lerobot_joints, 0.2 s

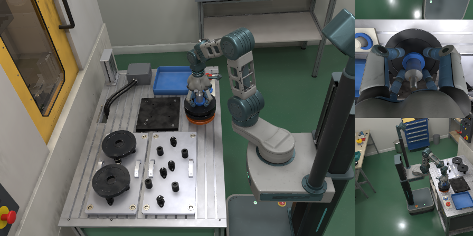R joints 43 5 5 127 0 48 -94, 381 -333 100, 0 0 -100, 69 72 0, 68, tips 0 -43 157, 43 0 157, 0 43 157, -44 0 157. Torso joints 590. Base. Camera 304 899 1203, 11 -70 -70, -99 -7 -9
{"j1.pos": 43.2, "j2.pos": 4.6, "j3.pos": 5.3, "j4.pos": 126.5, "j5.pos": -0.1, "j6.pos": 48.3, "j7.pos": -93.8, "grip.pos": 42, "thumb_x.pos": 0.0, "thumb_y.pos": -43.4, "thumb_z.pos": 157.3, "index_x.pos": 43.4, "index_y.pos": 0.0, "index_z.pos": 157.5, "middle_x.pos": 0.0, "middle_y.pos": 43.4, "middle_z.pos": 157.4, "ring_x.pos": -43.6, "ring_y.pos": 0.0, "ring_z.pos": 157.4, "t1.pos": 590.1, "forward.pos": 0.0, "left.pos": 0.0, "turn_left.pos": 0.0}

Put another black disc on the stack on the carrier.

{"j1.pos": 43.2, "j2.pos": 4.6, "j3.pos": 4.3, "j4.pos": 125.9, "j5.pos": -0.1, "j6.pos": 49.9, "j7.pos": -93.8, "grip.pos": 49, "thumb_x.pos": 0.0, "thumb_y.pos": -49.6, "thumb_z.pos": 157.3, "index_x.pos": 49.6, "index_y.pos": 0.0, "index_z.pos": 157.5, "middle_x.pos": 0.0, "middle_y.pos": 49.4, "middle_z.pos": 157.4, "ring_x.pos": -49.5, "ring_y.pos": 0.0, "ring_z.pos": 157.4, "t1.pos": 590.2, "forward.pos": 0.0, "left.pos": 0.0, "turn_left.pos": 0.0}
